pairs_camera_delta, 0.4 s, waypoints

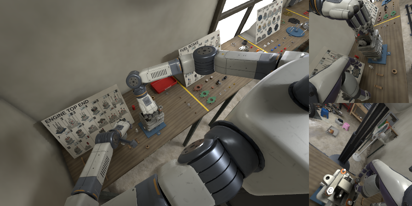R -16 59 820, 1 54 84, 61 66 -43, 12, tips 15 27 124, 15 66 125, 6 43 74, -10 41 66, -21 39 60. L -149 172 818, 0 54 84, -22 82 -53, 81, tips 15 2 124, 24 -95 125, 6 -95 125, -10 -40 66, -22 -39 59. Base. Camera 950, 0 -54 -84

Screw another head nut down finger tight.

R: position x=+0 y=+0 z=+0 rotation rx=+0.3 ry=+0.1 rz=+0.0 grip=-5 thumb thumb_x=+0 thumb_y=+4 thumb_z=+0 index index_x=+1 index_y=-4 index_z=+0 middle middle_x=+0 middle_y=-1 middle_z=-1 ring ring_x=+0 ring_y=+0 ring_z=-1 little little_x=+0 little_y=+0 little_z=+0 | L: position x=+0 y=+0 z=+0 grip=+1 thumb thumb_x=+0 thumb_y=+0 thumb_z=+0 middle middle_x=+0 middle_y=+0 middle_z=+0 ring ring_x=+0 ring_y=+0 ring_z=-1 little little_x=+1 little_y=+1 little_z=+0 | base forward=+0 left=+0 turn_left=+0.0
